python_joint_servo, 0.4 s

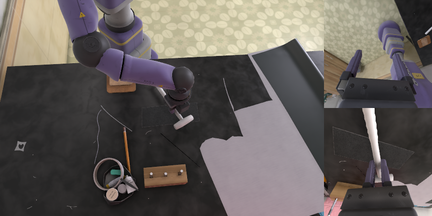R joints 65 36 -80 72 69 -75 55, 415 -173 47, 0 0 -100, 31 95 0, 12. L joints -10 133 30 94 132 -95 23, 320 259 410, 0 0 -100, 0 -100 0, 68. Torso joints 360. Camera 548 -450 728, -22 34 -92, 77 64 5
right.servo_j([1.137, 0.621, -1.390, 1.252, 1.207, -1.313, 0.951])
right.gripper.move(0.012)
left.servo_j([-0.166, 2.323, 0.526, 1.645, 2.308, -1.655, 0.410])
left.gripper.move(0.068)
torso.move(0.360)

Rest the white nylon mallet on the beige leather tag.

right.servo_j([1.137, 0.631, -1.390, 1.271, 1.208, -1.319, 0.951])
right.gripper.move(0.007)
